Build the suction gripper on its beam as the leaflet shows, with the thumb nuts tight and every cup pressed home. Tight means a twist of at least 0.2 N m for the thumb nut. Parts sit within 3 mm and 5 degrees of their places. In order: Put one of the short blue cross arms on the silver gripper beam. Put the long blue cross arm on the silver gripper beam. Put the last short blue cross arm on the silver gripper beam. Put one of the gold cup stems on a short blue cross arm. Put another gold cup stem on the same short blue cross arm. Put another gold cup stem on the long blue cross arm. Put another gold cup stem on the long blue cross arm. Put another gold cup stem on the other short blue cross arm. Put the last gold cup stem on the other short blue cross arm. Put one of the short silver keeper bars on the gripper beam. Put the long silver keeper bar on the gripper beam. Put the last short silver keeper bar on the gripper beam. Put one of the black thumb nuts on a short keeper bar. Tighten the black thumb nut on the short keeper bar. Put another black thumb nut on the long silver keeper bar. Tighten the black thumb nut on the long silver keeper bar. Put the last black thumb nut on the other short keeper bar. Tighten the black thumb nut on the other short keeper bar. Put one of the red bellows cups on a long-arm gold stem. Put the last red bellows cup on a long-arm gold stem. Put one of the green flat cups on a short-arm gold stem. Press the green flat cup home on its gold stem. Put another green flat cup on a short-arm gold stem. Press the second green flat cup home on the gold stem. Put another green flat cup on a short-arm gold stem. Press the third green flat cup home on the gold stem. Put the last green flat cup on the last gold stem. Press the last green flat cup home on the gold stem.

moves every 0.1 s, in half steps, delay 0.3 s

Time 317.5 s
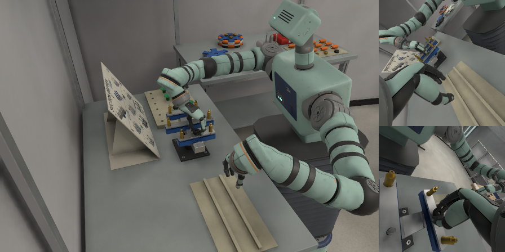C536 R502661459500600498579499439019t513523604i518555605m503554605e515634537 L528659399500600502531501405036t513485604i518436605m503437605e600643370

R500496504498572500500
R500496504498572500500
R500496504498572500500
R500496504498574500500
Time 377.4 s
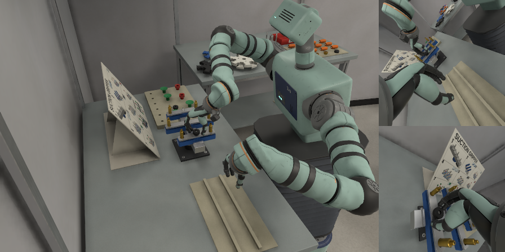C536 R504662464499600502410498543034t511516604i518563605m504562605e531598523 L528659399500600501531501405036t513485604i518436605m503437605e600643370

R502492502t500499500i500501500m500501500
R502484502
R502468504
R502454506i500501500
R500442510
R498438516500498500500
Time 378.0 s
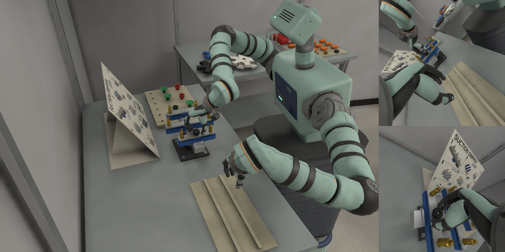C536 R504660464499600502410498544035t512515605i518563605m504563605e532596524 L528659399500600501531501405036t513485604i518436605m503437605e600643370

R495450530500490500500e491486534
R491470544500480500500
R486486562500472500500
R482494577500468500500
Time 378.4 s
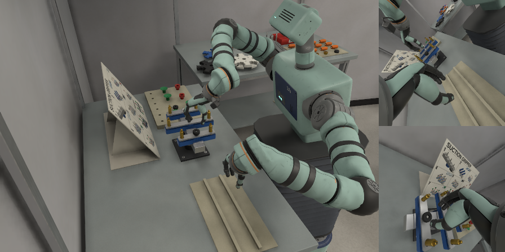C536 R503648466499600502409498542035t512515605i518563605m504563605e532591529 L528659399500600502531501405036t513485604i518436605m503437605e600643370

R480500583502466500500
R480502581502466500500
R480502581500468500500
R478500581500468500500e481544607
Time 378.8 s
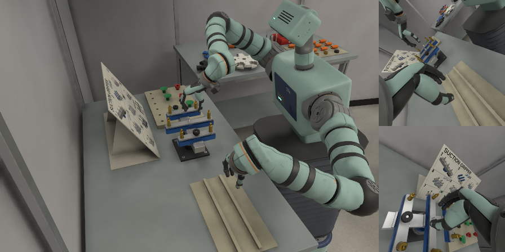C536 R499646478498600501403498524035t512515605i518564605m504563605e527591544 L528659399500600502531501405036t513485604i518436605m503437605e600643370

R480500581502466500500
R482500582502466498500
R480500585500466498500
R480500585500466500500
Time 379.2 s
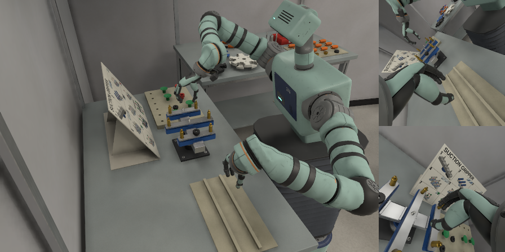C536 R494646495497600501400497498035t512515605i518564605m504563605e521597569 L528659399500600502532502405036t513485604i518436605m503437605e600643370

R480500585500466500500
R480502583502466500500
R482504582502466500500
R484504582500466500500
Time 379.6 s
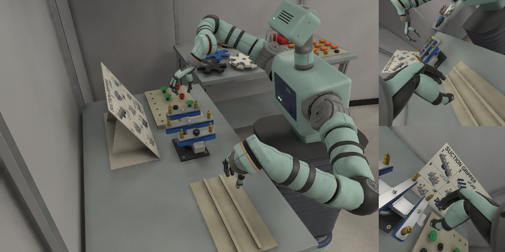C536 R488647515497600500405497469035t512515605i518564605m504563605e526609597 L528658399500600502532502405036t513485604i518436605m503437605e600643370

R484502578500466500500
R482502571500466500500
R483508556502466498500
R487514546502468498500
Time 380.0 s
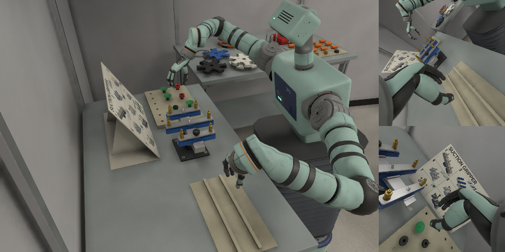C536 R484648531497600500415497448035t512515605i518564605m504563605e534614610 L528659399500600502532501405036t513485604i518436605m503437605e600643370

R489530544500478500500
R491548544500490502500
R493560534
R495564520
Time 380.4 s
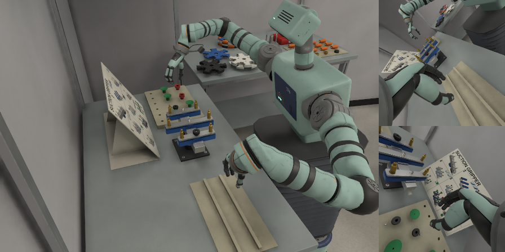C536 R479650543498600500430498428035t512515605i518564605m504563605e541618617 L528658400500600501532501405036t513485604i518436605m503437605e600643370

R496564510
R500562502
R502556500
R504548502
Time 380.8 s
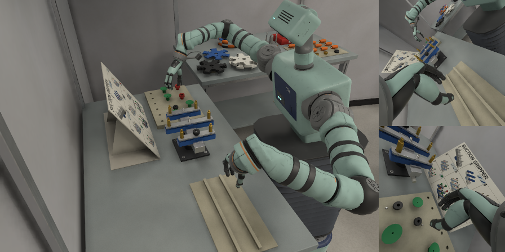C536 R477665551497600499434497425035t512515605i518564605m504563605e544623621 L528658400500600501531501405036t513485604i518436605m503437605e600643370

R504538500
R502530500
R502524500
R502522500
